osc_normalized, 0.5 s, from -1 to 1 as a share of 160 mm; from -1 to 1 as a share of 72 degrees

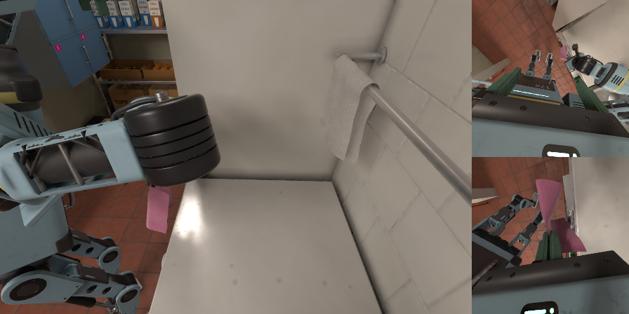R 280 -191 136, -14 14 -98, 69 -69 -20, 2. L 321 -46 562, 0 -1 -100, 1 -100 1, 110. Camera 141 -718 633, 51 57 -64, 74 -68 -1

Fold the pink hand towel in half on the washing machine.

[0.000, 0.000, 0.000, 0.000, 0.000, 0.000, 1.00, 0.000, 0.000, 0.000, 0.000, 0.000, 0.000, -1.00]
